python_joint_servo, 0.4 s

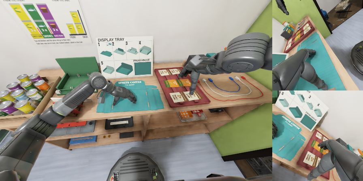R joints -6 127 18 131 87 -49 63, 404 -275 197, 0 0 -100, 100 0 0, 96, tips 15 -12 123, 21 106 124, 4 106 125, -13 107 122, -28 104 102. L joints 57 31 -54 102 78 -77 -29, 439 41 13, 0 1 -100, -7 100 1, 96, tips 14 14 122, 23 -120 117, 5 -124 122, -13 -118 118, -31 -112 97. Torso joints 259. Base. Head -5 44. Camera 107 -8 497, 67 -6 -74, -9 -100 1
right.servo_j([-0.102, 2.211, 0.318, 2.293, 1.522, -0.848, 1.104])
right.gripper.move(0.096)
right.move_thumb(0.015, -0.012, 0.123)
right.move_index(0.021, 0.106, 0.124)
right.move_middle(0.004, 0.106, 0.125)
right.move_ring(-0.013, 0.107, 0.122)
right.move_little(-0.028, 0.104, 0.102)
left.servo_j([0.993, 0.533, -0.942, 1.775, 1.366, -1.336, -0.507])
left.gripper.move(0.096)
left.move_thumb(0.014, 0.014, 0.122)
left.move_index(0.023, -0.120, 0.117)
left.move_middle(0.005, -0.124, 0.122)
left.move_ring(-0.013, -0.118, 0.118)
left.move_little(-0.031, -0.112, 0.097)
torso.move(0.259)
base.move(0.000, 0.000, 0.000)
head.move(-0.086, 0.767)

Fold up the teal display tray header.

left.servo_j([0.985, 0.538, -0.951, 1.805, 1.356, -1.343, -0.482])
left.move_index(0.023, -0.120, 0.118)
left.move_middle(0.003, -0.123, 0.121)
left.move_ring(-0.014, -0.118, 0.118)
left.move_little(-0.031, -0.111, 0.097)
